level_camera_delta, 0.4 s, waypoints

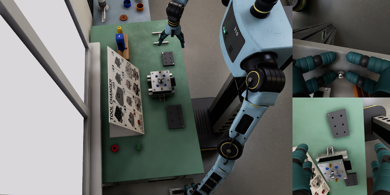R 117 1076 822, -2 99 -14, 99 0 -12, 112, tips 19 -66 131, 19 66 131, -19 66 131, -19 -66 131. L 212 1353 26, 0 100 0, 26 0 -97, 14, tips 19 15 109, 19 -15 109, -19 -16 109, -19 15 109. Base. Camera 2106, -2 91 41, 100 2 0

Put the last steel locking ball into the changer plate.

R500500500t500500500i500500500m500500500r500500500 L500501500500500500491t500495500i500505500m500506500r500496500 B500500500
